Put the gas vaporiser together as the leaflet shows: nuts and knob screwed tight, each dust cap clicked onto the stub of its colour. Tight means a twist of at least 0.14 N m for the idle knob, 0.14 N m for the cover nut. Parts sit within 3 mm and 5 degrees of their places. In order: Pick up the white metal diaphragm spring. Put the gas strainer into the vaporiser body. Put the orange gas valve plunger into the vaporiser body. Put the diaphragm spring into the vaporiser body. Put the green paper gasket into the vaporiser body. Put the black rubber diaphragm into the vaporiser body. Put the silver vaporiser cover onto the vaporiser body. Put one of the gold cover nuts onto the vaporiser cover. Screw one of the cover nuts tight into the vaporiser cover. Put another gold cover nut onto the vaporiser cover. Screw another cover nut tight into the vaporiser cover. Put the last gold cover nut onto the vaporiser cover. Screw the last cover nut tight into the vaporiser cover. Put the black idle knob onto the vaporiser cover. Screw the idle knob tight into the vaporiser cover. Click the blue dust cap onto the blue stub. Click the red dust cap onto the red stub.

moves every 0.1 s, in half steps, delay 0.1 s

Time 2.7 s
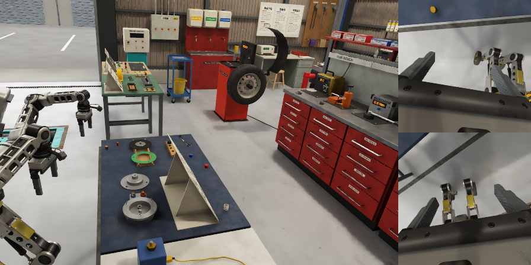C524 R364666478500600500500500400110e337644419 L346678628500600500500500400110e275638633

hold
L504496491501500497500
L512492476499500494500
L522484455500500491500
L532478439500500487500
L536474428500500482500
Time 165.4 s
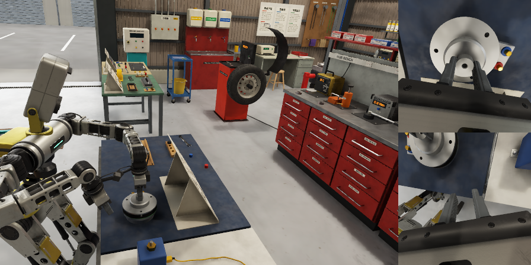C524 R426679463521593530561512422029e360641400 L446696506500600500473500596031e415649571

L500504500
L498506501
L498504501
L500504500
L500504500
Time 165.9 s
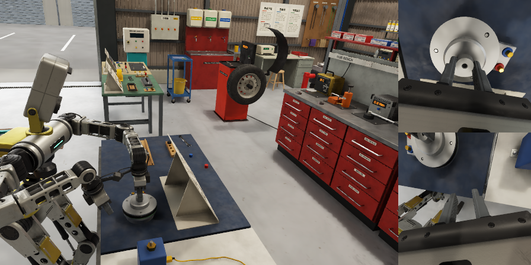C524 R426679463521593530561512422029e360641400 L446698506500600499473501596031e415650571

L498504501
L498502501
L498502501
L498504501
L498504501
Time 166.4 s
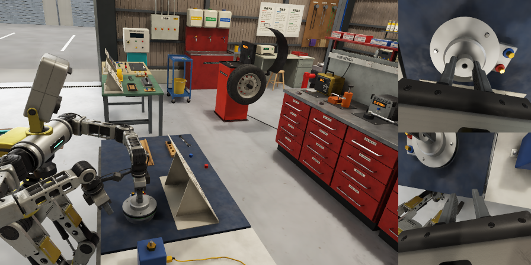C524 R426679463521593530561512422029e360641400 L446699506501600499473501596031e415651571

L498504501
L498504501
L498504501
L497504499
L497506499
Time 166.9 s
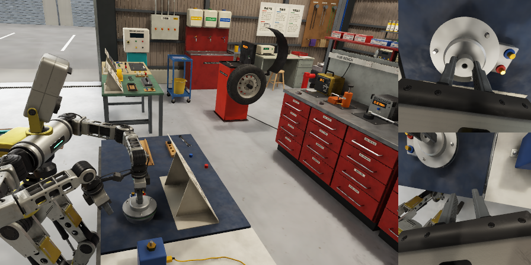C524 R426679463521593530561512422029e360641400 L446700506500600499473501596031e415651571

L497508499
L500498500
L497498499
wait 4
L497500499501500502517
hold
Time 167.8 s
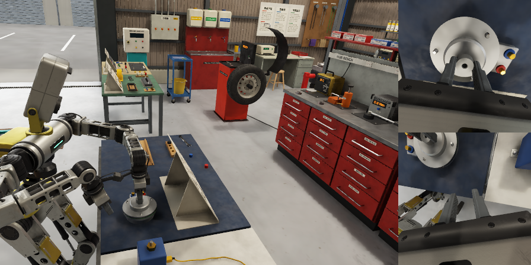C524 R426679463521593530561512422029e360641400 L446701506500600500473500596031e415652571

L500492500500500500500
L503478501
L501462502
L500454500
L499458498
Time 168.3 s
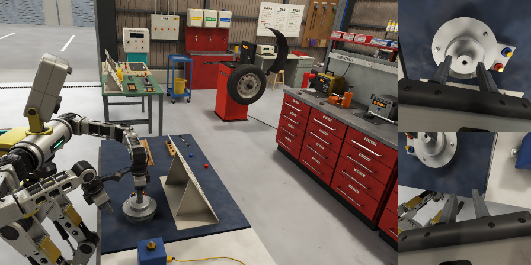C524 R426679463521593530561512422029e360641400 L446696506500600500473500596048e415649571

L500470500
L502486499
L502496499
hold
hold
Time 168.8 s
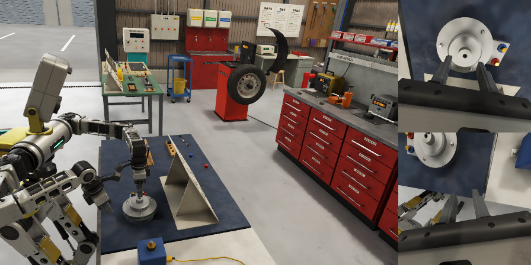C524 R426679463521593530561512422029e360641400 L446689505500600500473500596048e415646570

R496498497500504500500 L496498518500494500482
R493496495499506503500 L490494538500488500500
R487494493497510504500 L485492564500480500500
R485494492498514505500 L481490579500474500500
R481494489498516505500 L481488588501472502500e497496593
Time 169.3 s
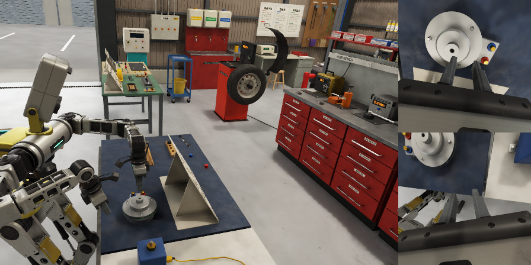C524 R424678461521594528556512418029e359641400 L444688515501600500463500593030e416647578

R481492489496516506500e492502497 L480486589501474502500e491478594
R481492489496514506500e489496496 L480488589501474502500e485478590
R483494488498514505500 L479490587501472502500
R482494487498516505500 L479490587501472502500
R483492488496516506500 L480486586500472500500
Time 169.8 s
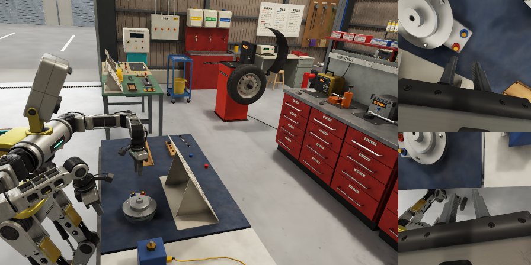C524 R419676458520595523543513411029e356641399 L438685539500600500440500580030e413644603

R483492488496514506500 L482486585500472500500e466480575
R483494488498514505500 L485490581501472502500e460474576
R480494488497516504500 L488496580501470502500e460488567
R480494488496516504500 L489502577501468502500e459498561
R481492489496514506500 L492502578501468502500e457502557
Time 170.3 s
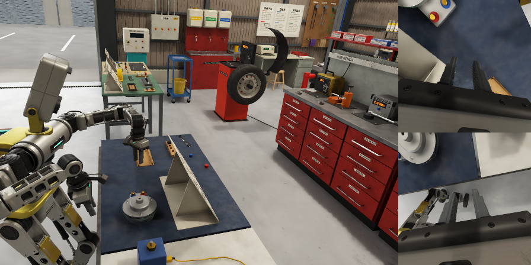C524 R414674455519597518529512405029e353640398 L434683561500600500421500561030e404641623

R481492489498514505500 L494500577500468500500
R481492489498514505500 L494502577500466500500
R482492491498516505500 L494502577500466500500
R482492491496516506500 L496504576503466501500
R481494489496514506500 L495506574503468501500
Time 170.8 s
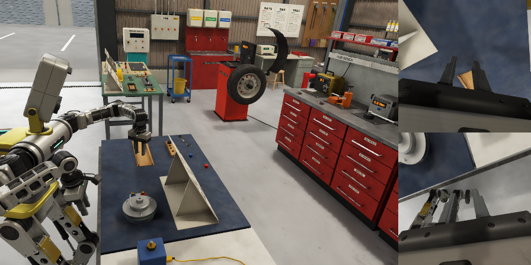C524 R409672452516598513515511402029e350640398 L432683582500600499406500534030e391643638

R480494488498514505500 L494504577500468500500
R480494488498516505500 L495502579500466500500
R479494490498516505500 L497504580500466500500
R481494489496514506500 L499504579500468500500
R481494489496514506500 L505506576502468499500
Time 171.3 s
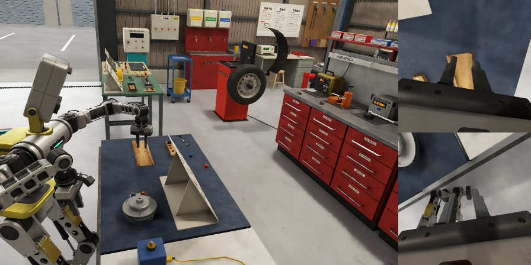C524 R403670449513599509500509400029e348641397 L431684603500600500400500503030e378644647

R480494492498516505500 L512510572503466501500
R479494490498516505500 L518514572501466502500
R479494488496514506500 L521514572500466500500
R480492488496514506500 L521510572502468499500e485496505
R480492488498516505500 L520508571502468499500
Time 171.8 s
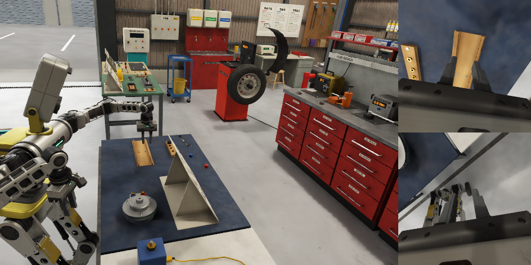C524 R398669446508600505486506401029e346641397 L435687623500600500404500472030e371645651

R480494488498516505500 L520510571500468500500
R480496488498514505500 L519512573500466500500
R481494489498514505500 L520510575502466499500
R480494488496516506500 L520510575502466499500
R481492489496516506500 L519510573502468499500
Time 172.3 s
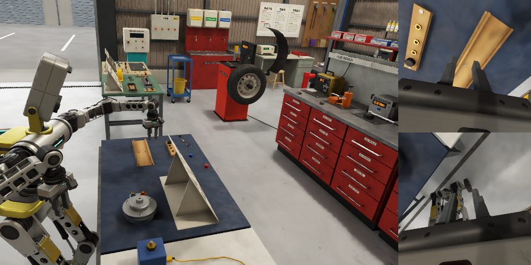C524 R393667443504600503472504404029e342641397 L440690643499600500417500444030e370645651

R481492489498514505500 L518512572502468499500
R485494492497512504500 L516510559500474500500
R488496495497508504500 L513506543500482500500
R494498496499504503500 L507502523502490499500
hold
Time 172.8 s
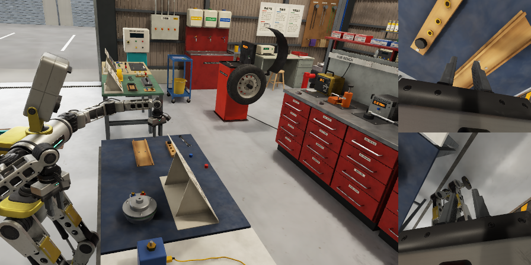C524 R389665441500600500462500408029e341641397 L445692658499600500432499426030e374646649

R500500500
hold
hold
hold
L500500500 B504500500
B517500500
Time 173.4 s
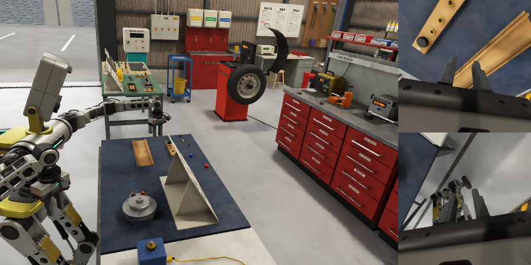C524 R389665441500600500461500408029e341641397 L445692658500600501433500426030e374646649

B532500500
L506504499 B543500500
B544500500
B535500500
B518500500
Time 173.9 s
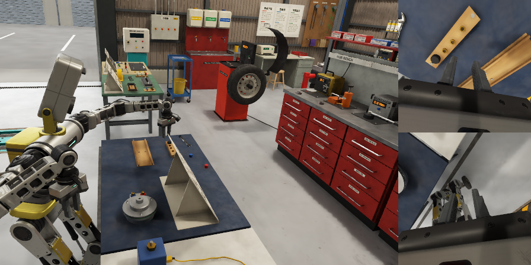C524 R405665440500600500461500408029e357641396 L461692658500600501433500426030e390646649

hold
hold
hold
hold
hold
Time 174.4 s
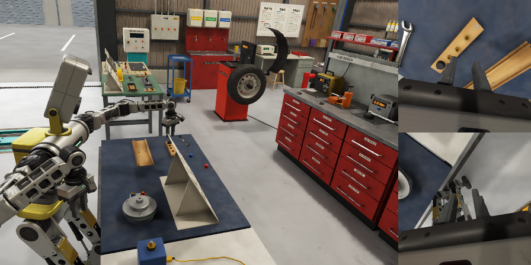C524 R409665440500600500461500408029e362641396 L465692657500600501433500426030e395646648

hold
L504512496500506500492
L511526490500512500500
L515542486500520500500
L516550483499526498500
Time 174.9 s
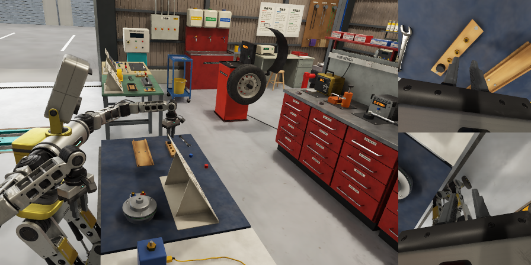C524 R409665440500600500461500408029e362641396 L467695656500600501430500429022e395647648

L517554485499524498500
L514552488499520498500
L510544493500512500500
L504534498
L500518500
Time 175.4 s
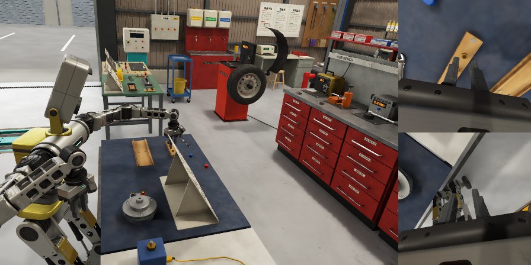C524 R410665440500600500461500408029e362641396 L470708653500600500418500443022e398651646

L498506501
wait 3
L500500500
L500502500
L502504499500498500500
L502506499500496500500
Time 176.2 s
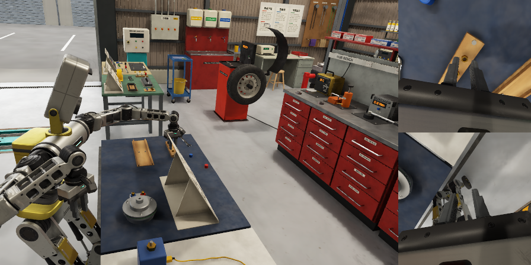C524 R410665440500600500461500408029e362641396 L470711653500600500418500443022e398652646

L500508500500496500500
L498510501500496500500
L498510501
L498508501500498500500
L500508500
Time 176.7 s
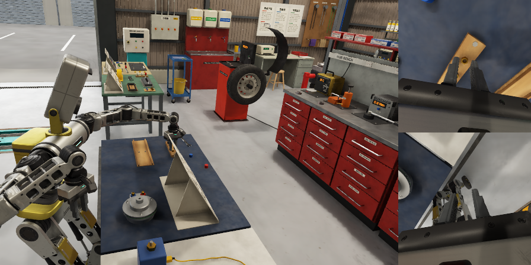C524 R410665440500600500461500408029e362641396 L470713653500600500420500441022e399652646

L500508500
hold
L500502500
hold
hold
hold
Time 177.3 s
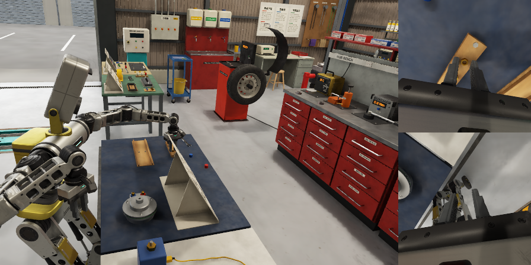C524 R410665440500600500461500408029e362641396 L470715653500600500420500440022e399653646

L499500498500500500496
hold
L500500500500500500496
L501500502500500500496
L500500500500500500496
L500500500500500500496
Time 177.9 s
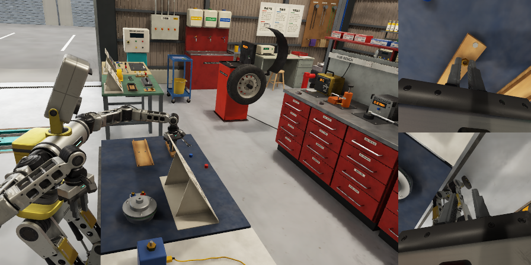C524 R410665440500600500461500408029e362641396 L470715653500600500420500440014e399653646

L500500500500500500497
hold
L500500500500500500497
L500500500500500500497
L500500500500500500497
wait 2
L500482500
L498462501
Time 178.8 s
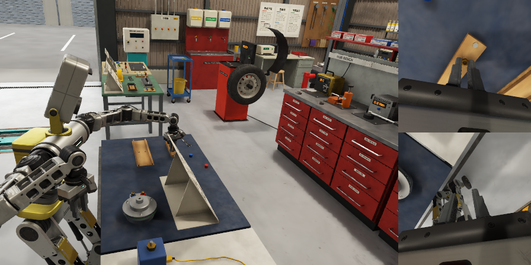C524 R410665440500600500461500408029e362641396 L470714653500600500420500440012e399653646

L496440497
L491430491500498500500
L476442474500496500500
L458464456500494500500
L446478442500494500500
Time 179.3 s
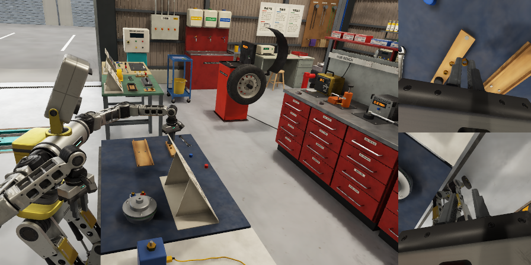C524 R410665440500600500461500408029e362641396 L466700649501600500421501439012e395649648

L444484437498492501500
L444486434498492501500
L443486435498492501500
L440486434499492503500
L439488432499492503500
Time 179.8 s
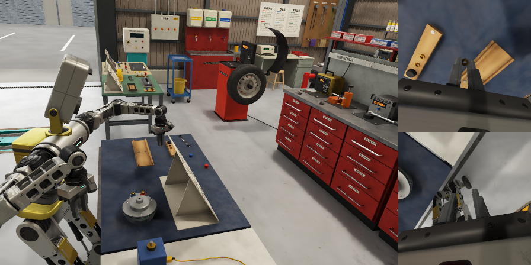C524 R410665440500600500461500408029e362641396 L451695632501600501426501433012e383647653

L441486431498492501500
L444482432498494501500
L455482429498494501500
L469486421
L484492414e545500491
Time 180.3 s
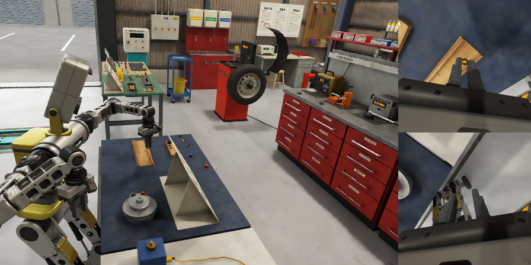C524 R409665440500600500461500408029e362641396 L437690614501600501430501429012e377646654

L493496410e560500486
L496498408e571502476
L497498410e572502473
L499498413
L500500415
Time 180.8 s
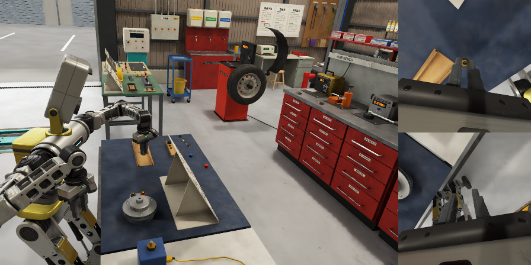C524 R410665440500600500461500408029e362641396 L436689590501600501430501429012e393646649

L499502413
L500500411
L498500411
L499500413
L501498412e564494432
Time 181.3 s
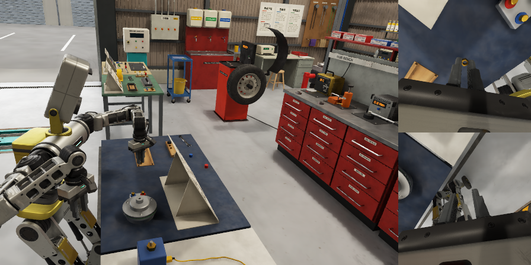C524 R410665440500600500461500408029e362641396 L435689566500600500430501429012e413647636

L507496411e561490425
L512498413
L518500415
L520500414
L519500412
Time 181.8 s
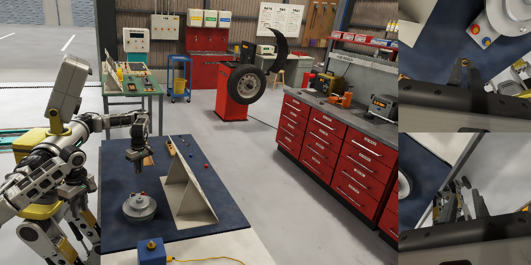C524 R410665440500600500461500408029e362641396 L438689543500600500430501429012e429646616

L520500411
L520500411
L519500412
L519500412
L521500413
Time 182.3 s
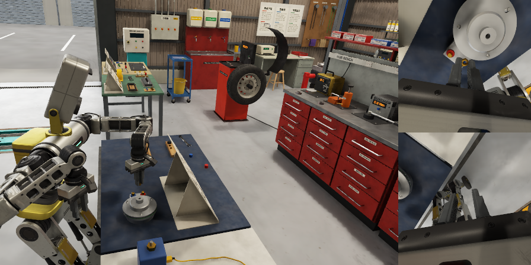C524 R410665440500600500461500408029e362641396 L443689519500600501430500429012e436645592

L523500412e501488412
L523500412e495486415
L521502413
L517516427
L513532446
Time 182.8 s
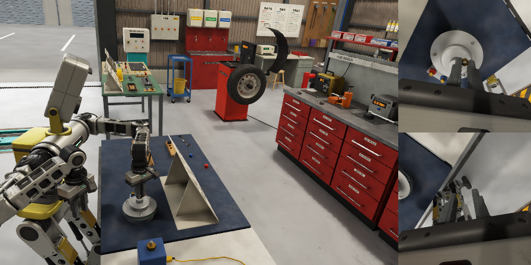C524 R410665440500600500461500408029e362641396 L449690495500600501430500429012e436643568

L507540474
L502540495
L498526501
hold
L500500500
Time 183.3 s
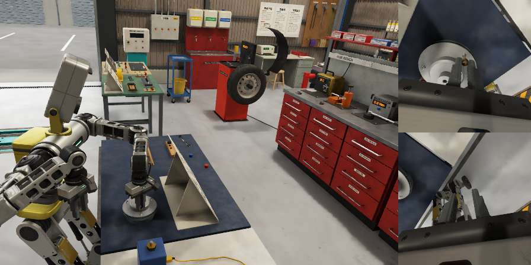C524 R410665440500600500461500408029e361641396 L450698490500600500430500429012e434647561

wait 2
L500504500
L502510499
L503516501
L503520501
L501518502
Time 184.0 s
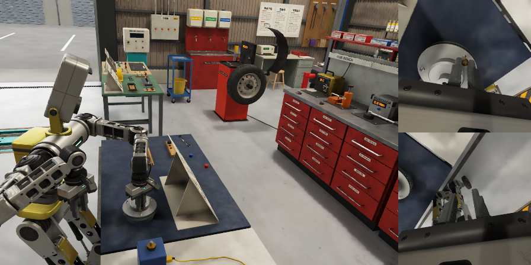C524 R410665440500600500461500408029e361641396 L450700490501600500430500429012e434649561

L498514501
hold
L500502500
hold
hold
hold
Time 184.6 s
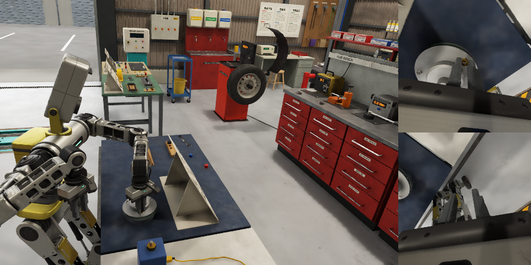C524 R410665440500600500461500408029e361641396 L450703491501600500430500429012e434650561

hold
hold
L500502500
L500504500
hold
L501504502
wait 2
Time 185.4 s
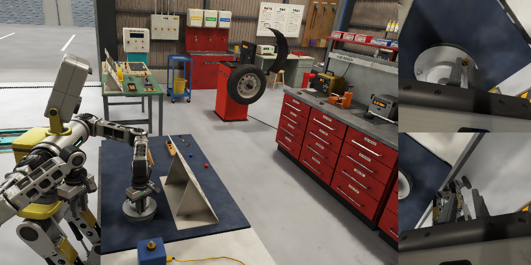C524 R410665440500600500461500408029e361641396 L450704491501600500430500429012e434651561

L500502500
hold
L502504499
hold
L500500500
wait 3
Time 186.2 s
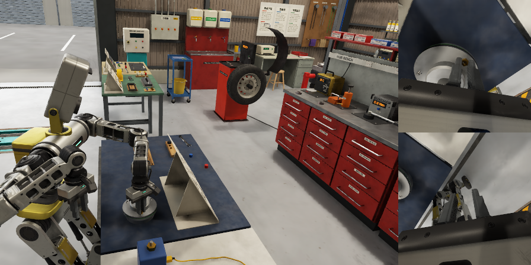C524 R410665440500600500461500408029e361641396 L450704491501600500430500429012e434651561

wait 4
L499500498
L497500499
hold
hold
hold
L500502500
hold
L500502500
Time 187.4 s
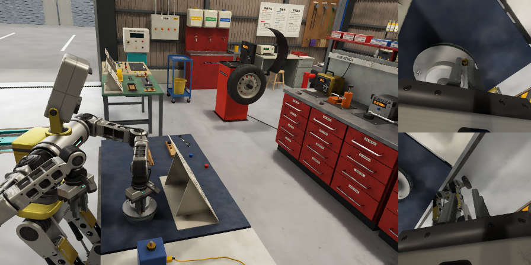C524 R410665440500600500461500408029e361641396 L450704491501600500430500429012e434651561

L500502500
L500504500
hold
L500502500
L500502500
